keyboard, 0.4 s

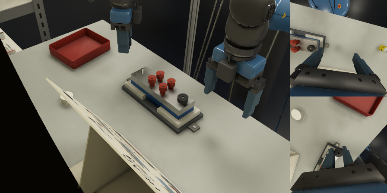R -52 492 760, 0 100 1, 16 -1 99, 27. L 189 478 524, 0 100 0, 68 0 -73, 94. Base. Camera 608, 1 67 74, 100 -1 0

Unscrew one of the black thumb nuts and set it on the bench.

R> a21 f6 w23 e14 x10 L> a19 r1 w13 x14
